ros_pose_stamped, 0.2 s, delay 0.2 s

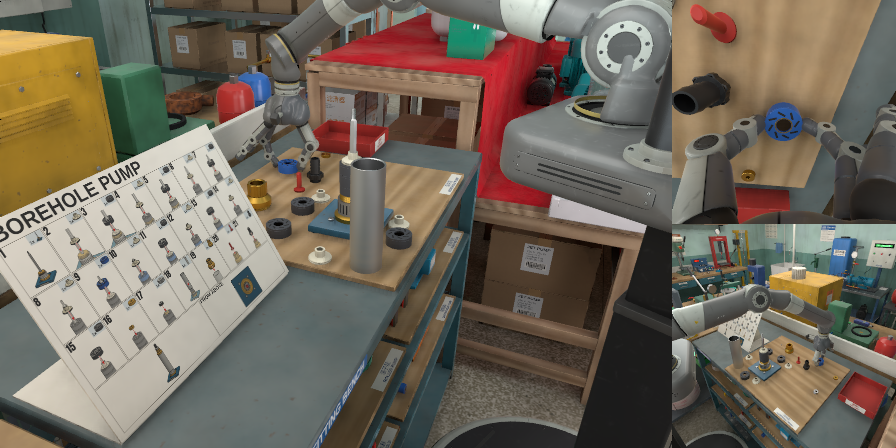R 805 58 41, 3 2 -100, 86 51 3, 46, tips 0 -36 176, 30 119 162, 0 33 177, -30 119 162. Base. Camera -238 860 546, 65 -60 -47, -68 -73 0
pose: {position: {x: 0.8046, y: 0.0581, z: 0.0412}, orientation: {x: 0.497, y: 0.868, z: 0.015, w: 0.007}}
gripper: {position: 0.0460}
thumb: {thumb_x: 0.0000, thumb_y: -0.0363, thumb_z: 0.1755}
index: {index_x: 0.0303, index_y: 0.1194, index_z: 0.1616}
middle: {middle_x: 0.0000, middle_y: 0.0330, middle_z: 0.1774}
ring: {ring_x: -0.0303, ring_y: 0.1190, ring_z: 0.1616}
base: {forward: 0.0000, left: 0.0000, turn_left: 0.000}

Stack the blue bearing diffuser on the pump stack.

pose: {position: {x: 0.7703, y: 0.0677, z: 0.1059}, orientation: {x: 0.497, y: 0.868, z: 0.016, w: 0.007}}
gripper: {position: 0.0309}
thumb: {thumb_x: 0.0000, thumb_y: -0.0263, thumb_z: 0.1735}
index: {index_x: 0.0303, index_y: 0.1067, index_z: 0.1708}
middle: {middle_x: 0.0000, middle_y: 0.0190, middle_z: 0.1740}
ring: {ring_x: -0.0303, ring_y: 0.1061, ring_z: 0.1701}
base: {forward: 0.0001, left: 0.0000, turn_left: 0.000}
